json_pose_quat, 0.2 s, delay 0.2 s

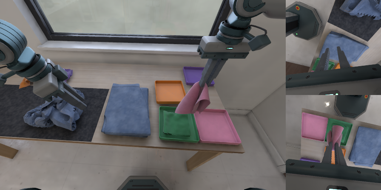R 465 -237 327, 0 0 -100, 0 100 0, 10. L 408 236 277, 13 -23 -97, 87 50 0, 28. Base. Head 0 49. Camera 133 -1 638, 66 0 -75, 0 -100 0
{"right": {"position": [0.465, -0.237, 0.327], "rotation": [0.001, -0.001, -1.000, -0.001], "gripper": 0.010}, "left": {"position": [0.408, 0.236, 0.277], "rotation": [0.113, 0.498, 0.857, -0.066], "gripper": 0.028}, "base": [0.000, 0.000, 0.000], "head": [0.000, 0.851]}

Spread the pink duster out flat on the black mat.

{"right": {"rotation": [0.001, -0.001, -1.000, 0.000], "gripper": 0.005}, "left": {"rotation": [0.114, 0.497, 0.857, -0.067]}, "base": [-0.001, -0.057, 0.003]}
